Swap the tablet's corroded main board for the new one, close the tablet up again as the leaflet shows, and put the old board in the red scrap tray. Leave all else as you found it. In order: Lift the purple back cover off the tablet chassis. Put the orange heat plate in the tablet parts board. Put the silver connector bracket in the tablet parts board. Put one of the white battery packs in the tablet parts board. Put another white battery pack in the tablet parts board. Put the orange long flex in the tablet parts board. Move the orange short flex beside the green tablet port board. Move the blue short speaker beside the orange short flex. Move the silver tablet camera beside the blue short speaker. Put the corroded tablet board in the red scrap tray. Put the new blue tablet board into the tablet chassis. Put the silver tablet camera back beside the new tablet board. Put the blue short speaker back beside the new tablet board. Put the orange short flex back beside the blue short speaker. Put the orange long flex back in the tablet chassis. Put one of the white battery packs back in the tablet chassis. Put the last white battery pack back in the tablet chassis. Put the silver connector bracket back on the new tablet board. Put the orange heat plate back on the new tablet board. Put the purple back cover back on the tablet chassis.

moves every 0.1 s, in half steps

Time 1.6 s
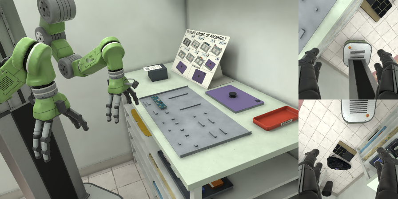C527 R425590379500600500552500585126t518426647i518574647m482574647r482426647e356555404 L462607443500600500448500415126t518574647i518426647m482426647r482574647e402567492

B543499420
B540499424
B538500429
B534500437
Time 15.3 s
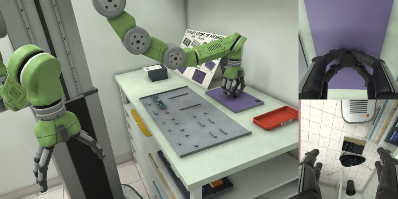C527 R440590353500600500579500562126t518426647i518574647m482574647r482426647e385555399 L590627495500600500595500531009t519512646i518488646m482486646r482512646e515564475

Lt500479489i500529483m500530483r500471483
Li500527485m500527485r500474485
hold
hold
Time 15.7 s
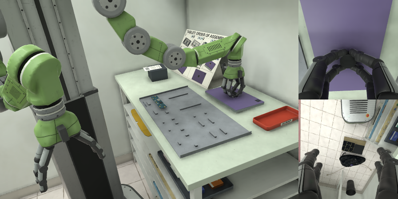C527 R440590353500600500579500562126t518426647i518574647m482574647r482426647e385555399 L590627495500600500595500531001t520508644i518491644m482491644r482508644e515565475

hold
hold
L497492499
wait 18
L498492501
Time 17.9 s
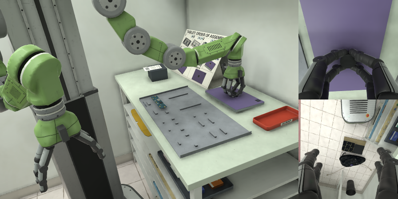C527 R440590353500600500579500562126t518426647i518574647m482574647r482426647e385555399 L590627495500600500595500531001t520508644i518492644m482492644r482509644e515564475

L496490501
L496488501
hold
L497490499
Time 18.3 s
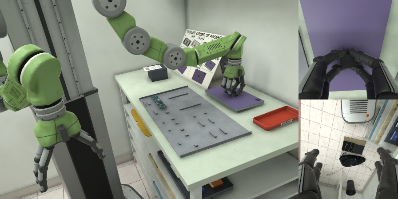C527 R440590353500600500579500562126t518426647i518574647m482574647r482426647e385555399 L590626495500600500595500531001t520508644i518492644m482492644r482509644e515564475

L496490499
hold
L496490501
hold
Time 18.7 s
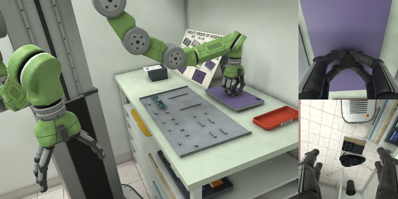C527 R440590353500600500579500562126t518426647i518574647m482574647r482426647e385555399 L590625495500600500595500531001t520508644i518492644m482492644r482509644e515564475

hold
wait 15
L497496499
hold
hold
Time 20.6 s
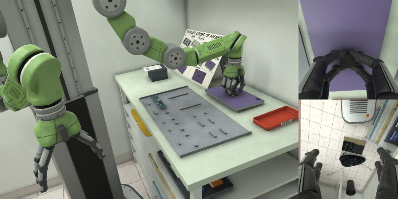C527 R440590353500600500579500562126t518426647i518574647m482574647r482426647e385555399 L590625495500600500595500531001t520508644i518492644m482492644r482509644e515564475

L496494501
hold
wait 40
L494494496501500497500
L493494492
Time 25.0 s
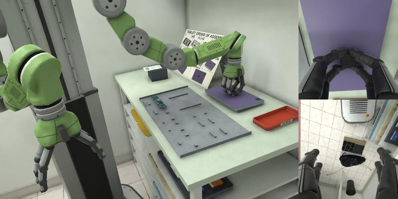C527 R440590353500600500579500562126t518426647i518574647m482574647r482426647e385555399 L589626494501600500595499531001t520508644i518492644m482492644r482509644e515565475

L491492488501500497500
L491490486501502496500
L490492484502502495500
L490494484502502495500
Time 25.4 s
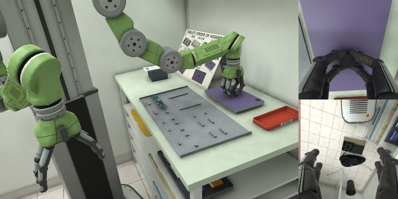C527 R440590353500600500579500562126t518426647i518574647m482574647r482426647e385555399 L588625492503600502595496530000t520508644i518492644m482492644r482509644e511567473

L493494488
L493494492
L496494495499500498500
hold
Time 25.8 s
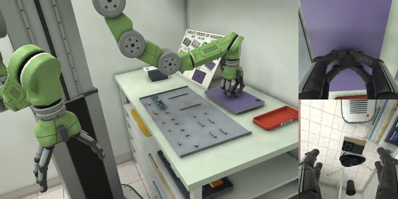C527 R440590353500600500579500562126t518426647i518574647m482574647r482426647e385555399 L587625490505600502595495530000t520508644i518492644m482492644r482509644e510568471

hold
L496496501
hold
Rt500495498i500505498m500505498r500495498
Rt500486492i500515493m500515493r500485493
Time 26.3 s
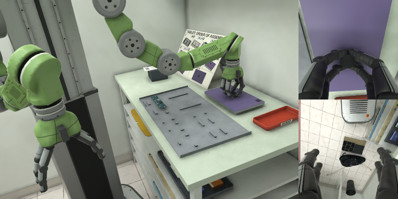C527 R440590353500600500579500562126t518425646i518574646m482574646r482426646e385555399 L587625490505600502595495530000t520508644i518492644m482492644r482509644e509569472

Rt500478485i500523486m500523486r500477486
Rt500478483i500523484m500523484r500477484
Ri500516488m500516488r500484488
hold
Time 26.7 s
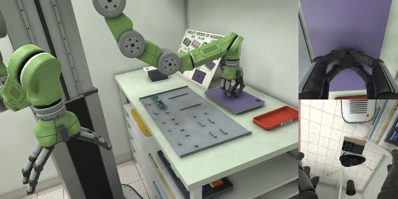C527 R440590353500600500579500562126t518401629i518599632m482599632r482401632e385555399 L587625490505600502595495530000t520508644i518492644m482492644r482509644e509569472

hold
Ri500501499m500501499r500499499
hold
R496502501 L497492499
R496508501e502508499 Le502506499
R497514499e502514499 Le503512501
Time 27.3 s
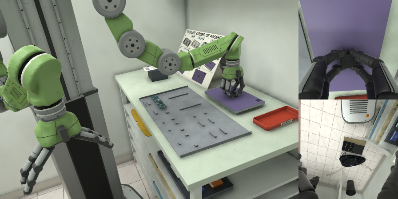C527 R440591353500600500579500562126t518399627i518602629m482602629r482398629e385556399 L587625490505600502595495530000t520508644i518492644m482492644r482509644e510569471

R497520499e502520499 L496494501e504516501
R496524499e500526500 Le504518501
R496530499e500532500 Le504522501
R496536499e500536500 Le507524502
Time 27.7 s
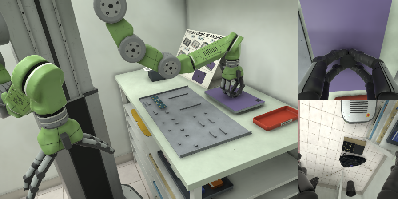C527 R440596353500600500579500562126t518399627i518602629m482602629r482398629e385561399 L587625490505600502595495530000t520508644i518492644m482492644r482509644e510573472

R496538501e500538500 Le509522501
R496540501e500540500 Le509520501
R498536501e501538497 Le507518502
R496530499e501532497 Le507516502
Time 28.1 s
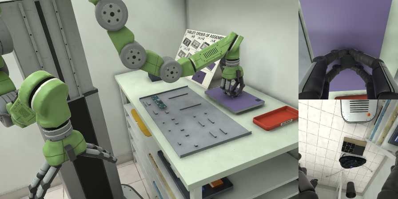C527 R440605353499600500579500562126t518399627i518602629m482602629r482398629e385569399 L587625490505600502595495530000t520508644i518492644m482492644r482509644e511578472

R497524499e501524497 Le507514502
R496522501e500522500 Le507512502
R496520501e500520500 Le507510502
R496516499e501516497 Le506508500
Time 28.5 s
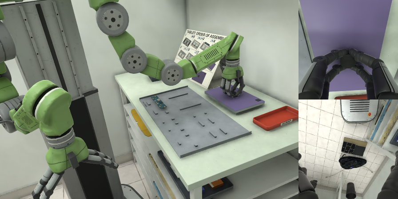C527 R440609353499600500579500562126t518399627i518602629m482602629r482398629e385574399 L587625490505600502595495530000t520508644i518492644m482492644r482509644e512581472

R497514499e501514497 Le504506501
R498510501e501510497 Le504504501
R496506501e500506500 Le504504501
R496506501e500506500 Le504502501
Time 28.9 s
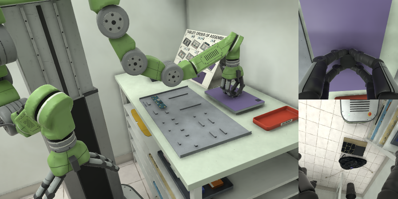C527 R440612353500600500579500562126t518399627i518602629m482602629r482398629e385576399 L587625490505600502595495530000t520508644i518492644m482492644r482509644e512582472

R496506499e501506497 Le504502501
R497506499e501508497 Le504502501
R496508499e501508497 Le504502501
R496506501
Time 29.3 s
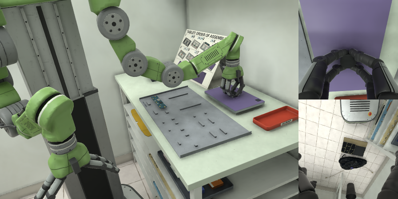C527 R440613353500600500579500562126t518399627i518602629m482602629r482398629e385578399 L587625490505600502595495530000t520508644i518492644m482492644r482509644e512583472

hold
hold
Re501500497 Le503500501
R497502499
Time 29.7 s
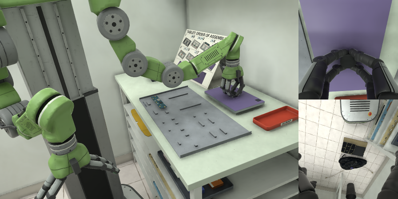C527 R440613353500600500579500562126t518399627i518602629m482602629r482398629e385578399 L587625490505600502595495530000t520508644i518492644m482492644r482509644e512583472

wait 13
L497494499
L497494497 B500500501
L498494494 B500500502
L499494492500502500500 B500500503
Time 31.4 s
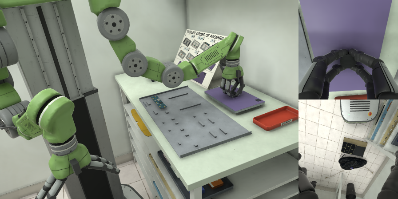C527 R441614353500600500578500562126t518399627i518602629m482602629r482398629e385579399 L587625490505600502595495530000t520508644i518492644m482492644r482509644e512584472

L500494489 B501500505
L502494487500502500500 B501499506
L501494485500502500500 B501499507
L502494482500504500500 B500499508
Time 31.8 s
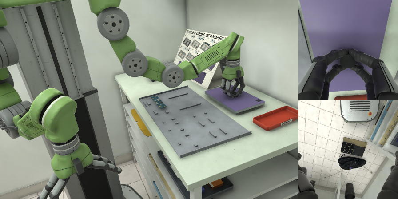C527 R442614353499600500577500563126t518399627i518602629m482602629r482398629e386579398 L587625490504600502595495530000t520508644i518492644m482492644r482509644e512583472

L503494480499504498500 B501499510
L504494477499504498500 B501499511
L504494475500506500500 B501499512
L506494470500506500500 B501499513
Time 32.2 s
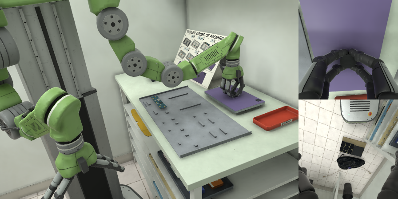C527 R445614353500600500575500566126t518399627i518602629m482602629r482398629e387579397 L587625490505600502595495529000t520508644i518492644m482492644r482509644e512583473

L506494468500506500500 B501499514
L507494466499506498500 B501499515
L507494466499506498500 B502499516
L508494463500506500500 B502499517
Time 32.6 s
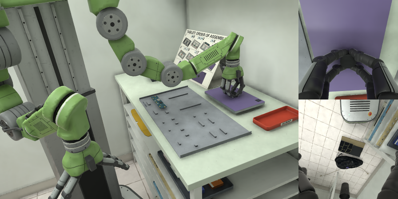C527 R449614354500600500573500569126t518399627i518602629m482602629r482398629e389579395 L587625490505600502595495529000t520508644i518492644m482492644r482509644e512583474

L509494461500508500500 B502499518
L510496456500508500500 B501498519
L508494457499508498500 B502498520
L507494455499508498500 B502498521
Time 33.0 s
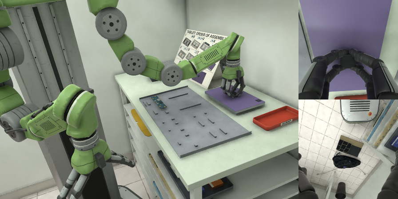C527 R453614355499600500569500573126t518399627i518602629m482602629r482398629e392579393 L588625490505600502595495529000t520508644i518492644m482492644r482509644e511583475

L508494452500508500500 B502499522
L511494449500508500500 B502499522
L511494449500510500500 B502498523
L511494449500510500500 B502498523
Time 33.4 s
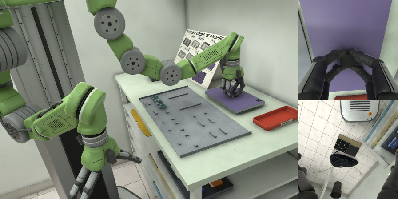C527 R459614357499600500564500577126t518399627i518602629m482602629r482398629e396579391 L588625490505600502595495529000t520508644i518492644m482492644r482509644e511582476

L511494447500510500500 B502498524
L512492445499510498500 B502498524
L512494445499510498500 B502498526
L511494443499510498500 B502498526
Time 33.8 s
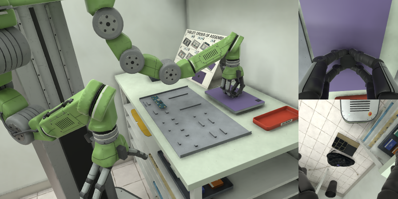C527 R465614359500600500558500581126t518399627i518602629m482602629r482398629e399579389 L587625490505600502595495529000t520508644i518492644m482492644r482509644e510582478

L511494443500510500500 B503498526
L513494442500510500500 B503498525
L513494442499510498500 B502498526
L512494440497510499500 B502498526
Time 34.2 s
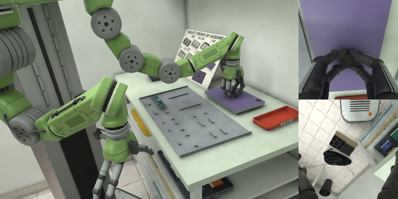C527 R472614362499600500552500585126t518399627i518602629m482602629r482398629e403579387 L588625490505600502595495530000t520508644i518492644m482492643r482509644e510581479

L511494443500510500500 B502498526
L513492442500512500500 B503498526
L512496440500512500500 B502498527
L514492440499510498500 B502498527
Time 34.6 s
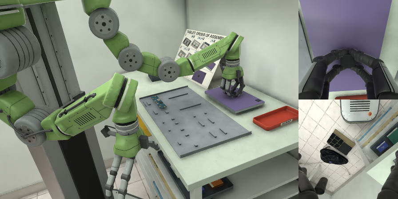C527 R477614366500600500545500589126t518399627i518602629m482602629r482398629e408579385 L587625490505600502596495529000t520508644i518492644m482492643r482509644e510580480

L512494440499510498500 B502498526
L511494443500510500500 B503498526
L511494443500510500500 B503498526
L512494445499510498500 B502498525
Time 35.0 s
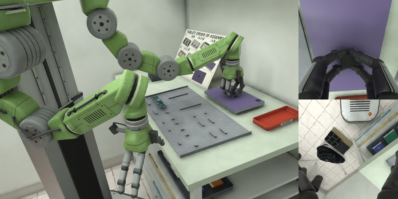C527 R483614370500600500539500592126t518399627i518602629m482602629r482398629e412579384 L587625490505600502595495530000t520508644i518492644m482492643r482509644e509578481

L512494445499510498500 B502498524
L511494447500510500500 B502498524
L511492447500510500500 B502498524
L511494447500508500500 B502498524
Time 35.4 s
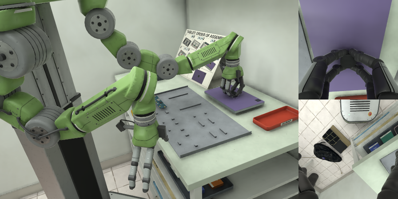C527 R488614374500600500532500595126t518399627i518602629m482602629r482398629e416578383 L587625490505600502595495529000t520508644i518492644m482492643r482509644e509577482

L511492449499508498500 B502498523
L511494449499508498500 B502498522
L508496452500508500500 B502499521
L509494454500508500500 B502499520
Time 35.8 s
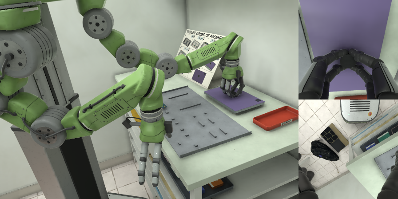C527 R493614378500600500526500597126t518399627i518602629m482602629r482398629e420578382 L587625490505600502595495530000t520508644i518492644m482492643r482509644e508576483

L510492456499508498500 B502499519
L508494459499508498500 B502498519
L507494459500508500500 B502498518
L507494461500508500500 B501498517
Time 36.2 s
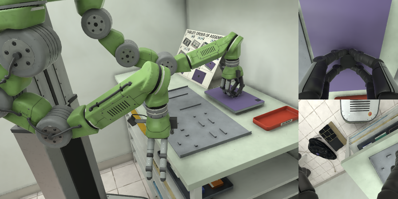C527 R496614381500600500521500598126t518399627i518602629m482602629r482398629e424578382 L587625490505600502595495530000t520508644i518492644m482492643r482509644e508575484

L508492463500506500500 B501499515
L506494468500506500500 B501499515
L506494470 B502499514
L505496473499504498500 B501499513
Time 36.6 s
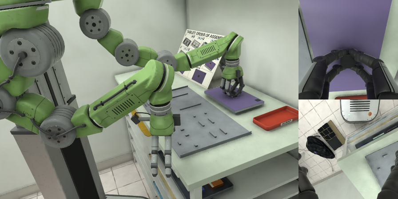C527 R499614384500600500516500599126t518399627i518602629m482602629r482398629e427578382 L587625490505600502595495530000t520508644i518492644m482492643r482508644e508573484

L506494475499504498500 B501499511
L502494476500506500500 B501499510
L503492478 B501499509
L502494482500504500500 B501500508
